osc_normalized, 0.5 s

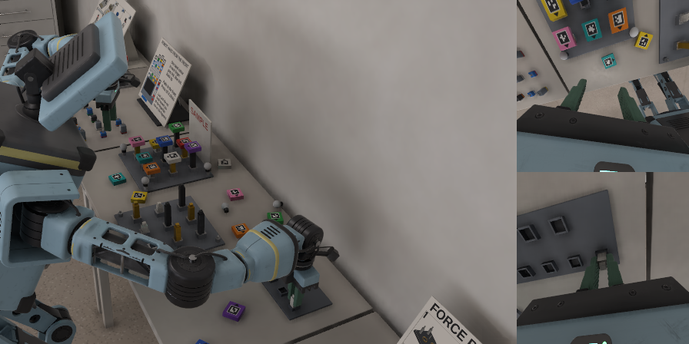R 591 -453 39, 0 0 -100, -1 -100 0, 15. L 361 304 208, 0 0 -100, -50 -86 0, 58. Base. Camera -59 -1319 1114, 43 72 -55, 88 -48 6

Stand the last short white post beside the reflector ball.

[-0.015, 0.012, 0.147, 0.000, 0.000, 0.000, 0.82, 0.000, 0.000, 0.000, 0.000, 0.000, 0.000, -0.06, 0.000, 0.000, 0.000]
